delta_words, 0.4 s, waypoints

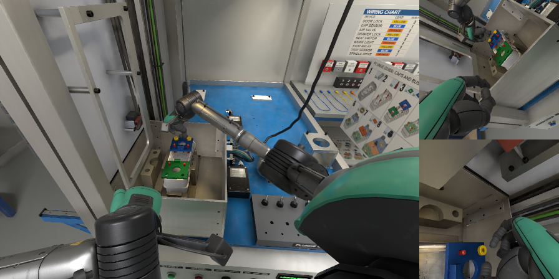R -118 453 630, 16 96 22, -80 0 59, 13, tips 18 27 107, 17 67 108, 6 43 74, -10 40 66, -21 39 59. L -128 364 199, -35 93 7, 4 9 -100, 0, tips 33 -78 95, 29 -110 121, 5 -40 64, -10 -37 59, -22 -38 54. Base. Head -36 36. Camera 1437, 1 60 80, 100 -2 0

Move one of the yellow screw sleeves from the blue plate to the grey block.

R left 10 down 27 away 15 tipaway 0 open 1i500500500m500500500r500500499l500500500 L right 0 tipaway 0t500500500i501501500m500500500r500500501l500500500 B500500500
